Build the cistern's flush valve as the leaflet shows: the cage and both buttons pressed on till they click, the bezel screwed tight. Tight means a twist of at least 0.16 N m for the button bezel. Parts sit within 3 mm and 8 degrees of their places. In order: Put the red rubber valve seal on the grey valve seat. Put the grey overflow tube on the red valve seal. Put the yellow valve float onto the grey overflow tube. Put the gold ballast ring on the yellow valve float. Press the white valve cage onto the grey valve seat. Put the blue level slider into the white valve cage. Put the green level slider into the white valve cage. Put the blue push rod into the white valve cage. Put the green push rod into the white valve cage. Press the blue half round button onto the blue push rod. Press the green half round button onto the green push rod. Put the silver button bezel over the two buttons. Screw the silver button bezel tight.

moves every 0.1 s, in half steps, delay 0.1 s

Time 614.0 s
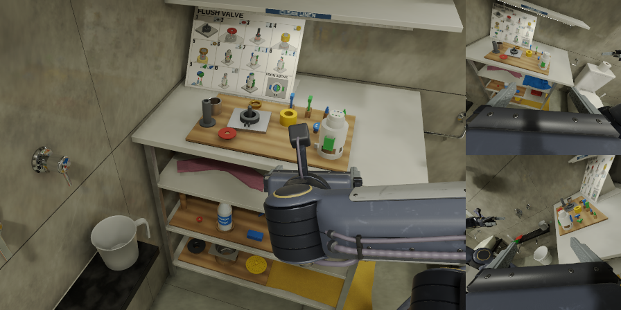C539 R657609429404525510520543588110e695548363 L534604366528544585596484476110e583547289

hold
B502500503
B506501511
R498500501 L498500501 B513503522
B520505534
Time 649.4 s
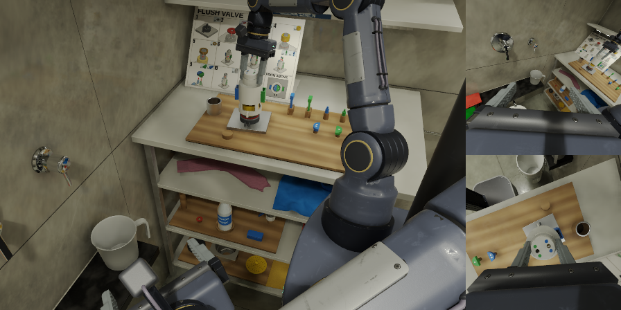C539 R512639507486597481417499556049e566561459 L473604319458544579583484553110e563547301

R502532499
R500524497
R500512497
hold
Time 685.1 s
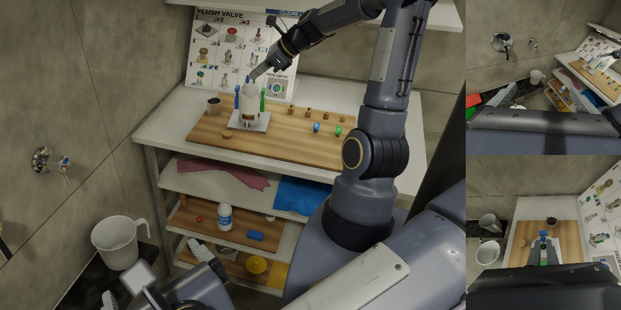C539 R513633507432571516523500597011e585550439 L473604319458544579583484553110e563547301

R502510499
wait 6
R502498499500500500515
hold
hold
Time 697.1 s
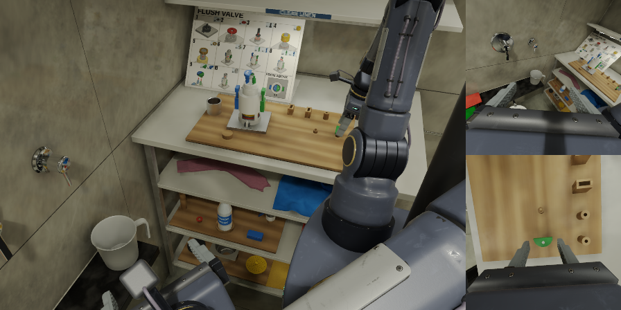C539 R581669486477597508533500594055e586549437 L473604319458544579583484553110e563547301

R499500498500500500460
R500498497500500500490
R502498499500500500490
R502496499500500500490
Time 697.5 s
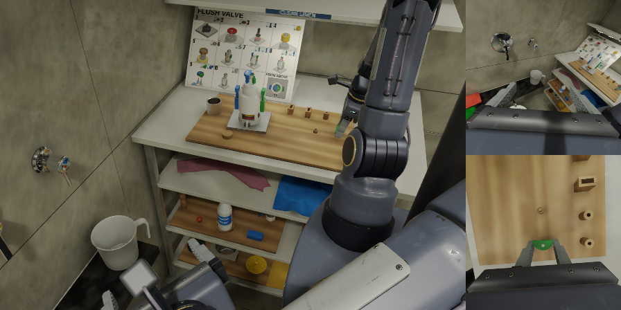C539 R581670486477597508533500594039e586549437 L473604319458544579583484553110e563547301

R500486500
R496470501
R476456506
R454448513500498500500
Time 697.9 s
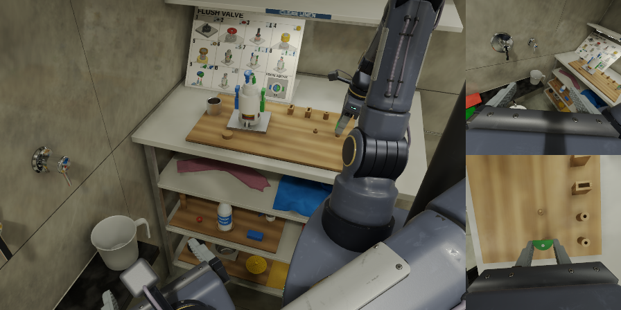C539 R579664487477597508533500594039e587547432 L473604319458544579583484553110e563547301

R433446521500496500500
R421448526500496500500
R417450526500496500500
R412450527
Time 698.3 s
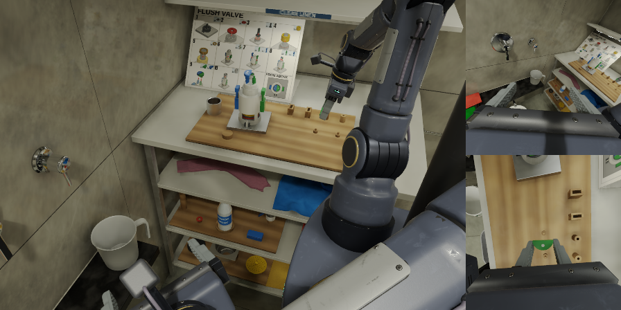C539 R563653492477597507530500595039e588546428 L473604319458544579583484553110e563547301

R414450526501496502500
R416450525501496502500
R414448526
R415450528500496500500
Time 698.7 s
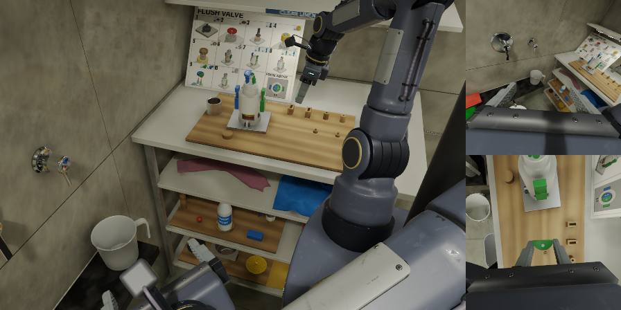C539 R545642498477597507528500596039e588547431 L473604319458544579583484553110e563547301

R415450528
R414448526500496500500
R416450525501496502500
R418452525501496502500e482518549
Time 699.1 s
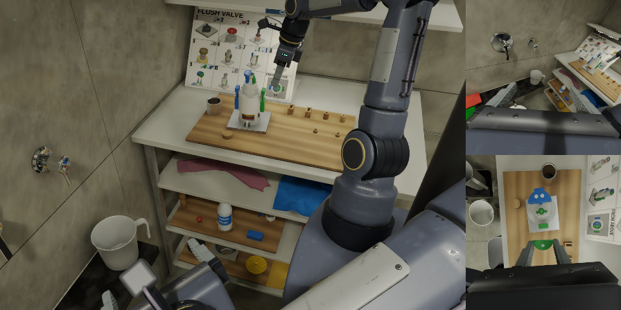C539 R526631503477597506525500597039e584550440 L473604319458544579583484553110e563547301

R430466521
R451484518
R471492508500498500500
hold
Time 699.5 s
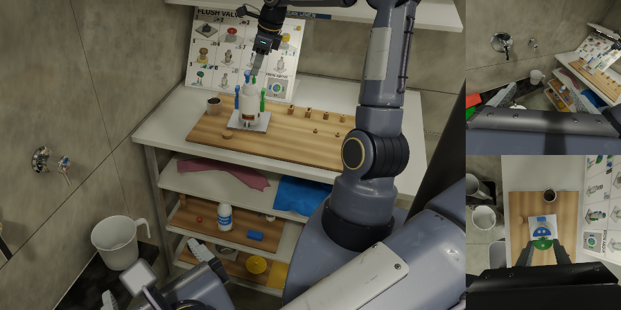C539 R514627507477597506524500597039e581553448 L473604319458544579583484553110e563547301

hold
R502498499501500502500
hold
hold
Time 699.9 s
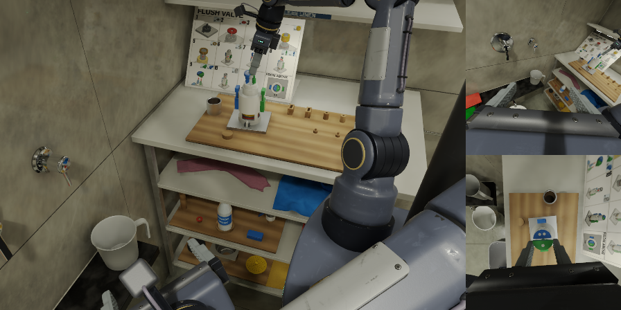C539 R514626507476597506524500597039e581553448 L473604319458544579583484553110e563547301

hold
hold
R503498498
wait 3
R500506497497494500500
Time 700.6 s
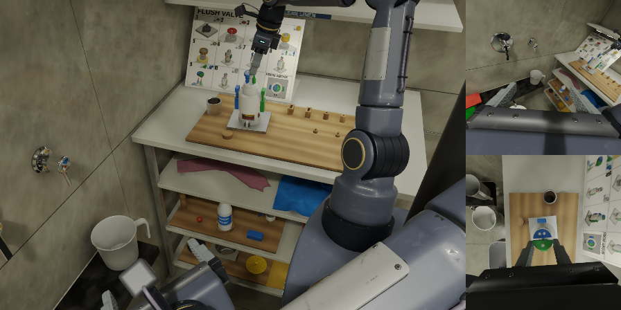C539 R515626507476597506524500597039e581553447 L473604319458544579583484553110e563547301

R502512496497488500500
R503518498
R502520499
R500522497
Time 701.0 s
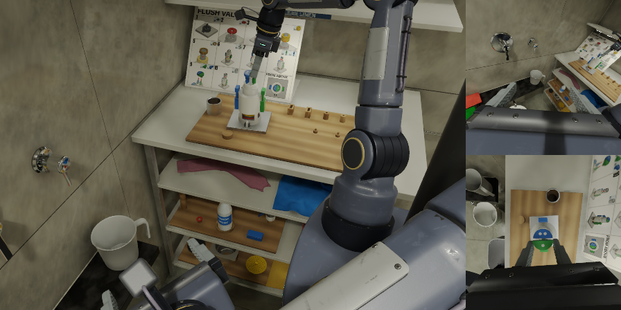C539 R515630507476597504519501598039e580554449 L473604319458544579583484553110e563547301

R499520498
R502514499
hold
hold
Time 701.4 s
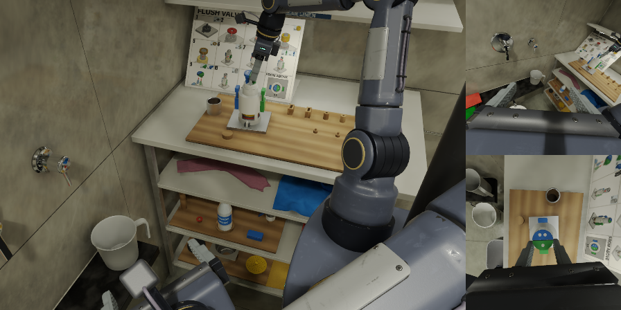C539 R515631507475597505519500598039e580554449 L473604319458544580583484553110e563547301

R503504498
R503496498
hold
R500494497
hold
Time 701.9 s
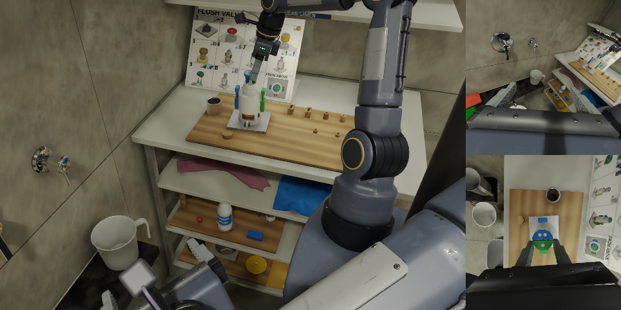C539 R515631507476597504519500598039e580554449 L473604319458544579583484553110e563547301

hold
R500496497500498500515
hold
hold
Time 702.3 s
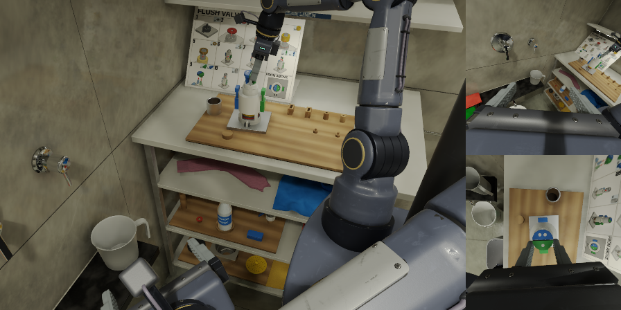C539 R515631507476597504518500598045e580554449 L473604319458544579583484553110e563547301

hold
hold
hold
R500484500499498498500
R498458501499490496500
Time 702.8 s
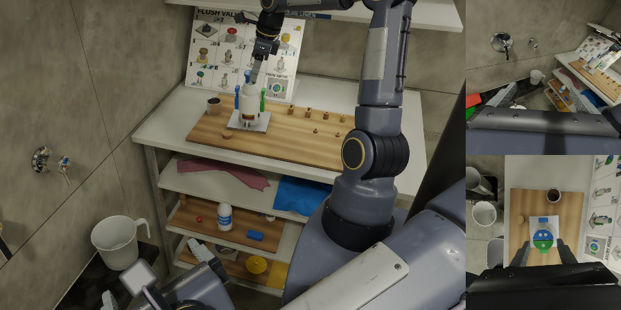C539 R515630507477597503517501599054e580554449 L473604319458544579583484553110e563547301

R485454507500468487500
R471476515502434473500
R457500523504410469500
R448512528506400475500
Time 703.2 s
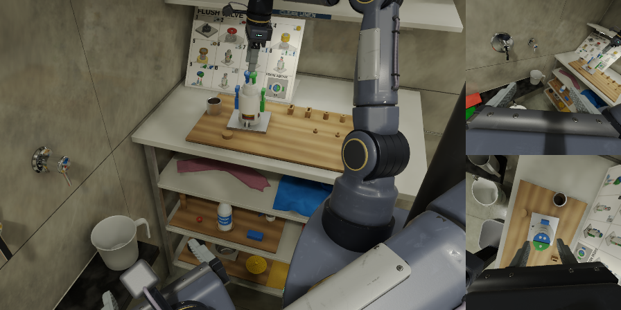C539 R509624510492600498475500597054e571560458 L473604319458544579583484553110e563547301

R445514527506396485500e439556555
R445516527505394494500
R445516527504394499500
R442514527501396502500
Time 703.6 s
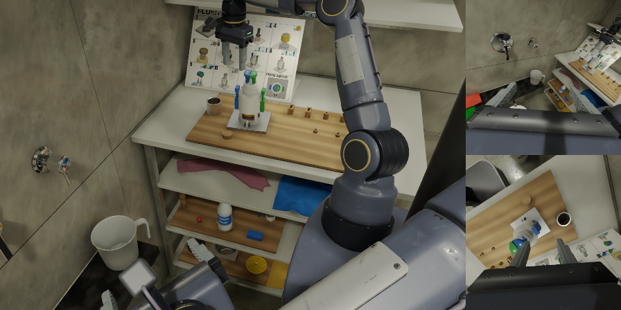C539 R497628517500600499414501550054e558572469 L473604319458544579583484553110e563547301

R442518527501398502518
R445526527501398502500
R455542520500414500500
R470568513500442500500
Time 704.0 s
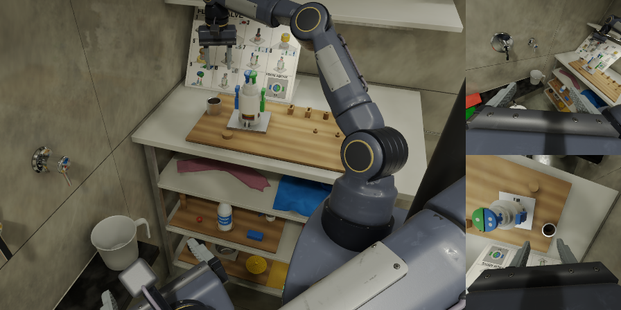C539 R485634522500600499402500481055e545584473 L473604319458544579583484553110e563547301

R485586507501466502500e496534521
R492590503501482502500e509530521
R497584500501492502500e509526518
R500574500
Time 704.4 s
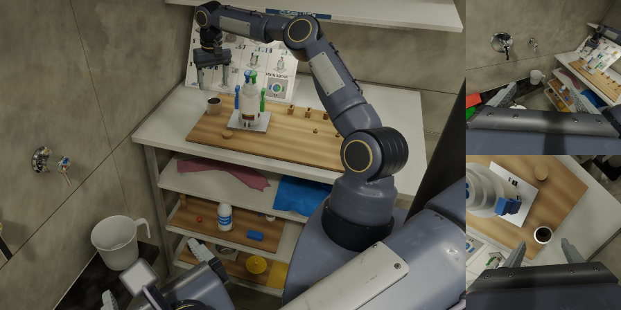C539 R482653523500600499407500464072e545591477 L473604319458544579583484553110e563547301

R502552499500500500500
R502522499
hold
hold
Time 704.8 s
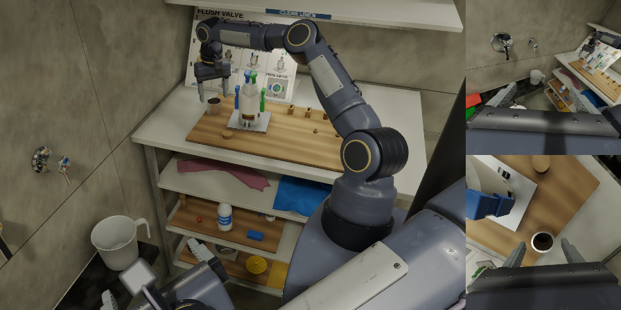C539 R482661524500600499407500464072e545593478 L473604319458544579583484553110e563547301

hold
hold
R500496497
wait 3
R501520502
R501540504503500500500
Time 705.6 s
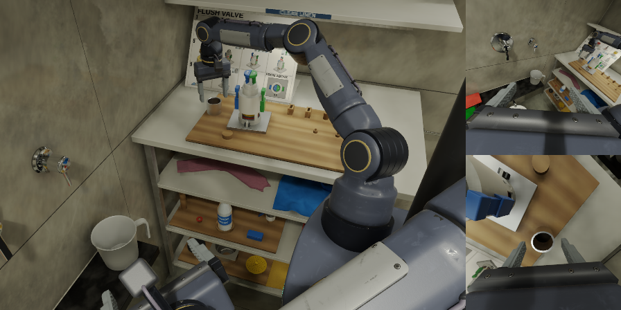C539 R482660524500600499407500464072e545594478 L473604319458544579583484553110e563547301

R501550502
R503540498502502499496
R505524496500502500500
R502506499
